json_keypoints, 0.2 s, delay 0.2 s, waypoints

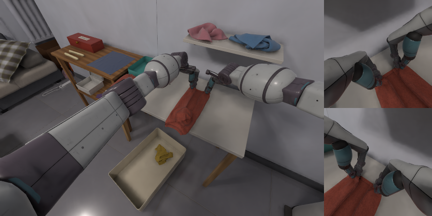R 966 -140 780, 0 23 -97, 99 -15 -4, 0, tips 20 49 154, 30 61 154, 6 64 155. L 998 -42 780, -14 -18 -97, -87 49 3, 0, tips 21 -47 154, 30 -65 155, 6 -62 153. Base. Head 12 48. Camera 216 16 1380, 66 14 -74, 21 -98 0
{"right": {"points": [966.1, -166.9, 897.0, 955.8, -138.0, 780.6, 975.6, -141.1, 779.8], "thumb": [20.1, 49.4, 154.3], "index": [30.4, 61.1, 154.4], "middle": [6.2, 64.0, 154.8]}, "left": {"points": [1014.3, -20.3, 896.8, 988.8, -37.2, 780.3, 1006.3, -46.9, 779.6], "thumb": [21.0, -47.3, 154.3], "index": [29.6, -64.9, 155.5], "middle": [5.7, -61.9, 153.0]}, "base": [0.0, 0.0, 0.000], "head": [0.209, 0.837]}

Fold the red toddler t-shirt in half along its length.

{"right": {"points": [965.5, -166.9, 900.0, 955.1, -138.0, 783.6, 974.9, -141.0, 782.8], "thumb": [22.3, 61.4, 150.6], "index": [29.8, 55.8, 152.3], "middle": [6.5, 60.6, 153.1]}, "left": {"points": [1013.3, -19.7, 899.1, 987.7, -36.8, 782.7, 1005.1, -46.5, 782.0], "thumb": [22.5, -65.5, 148.3], "index": [28.9, -50.9, 150.8], "middle": [5.9, -60.2, 152.2]}, "base": [-0.2, 0.2, 0.000], "head": [0.211, 0.851]}
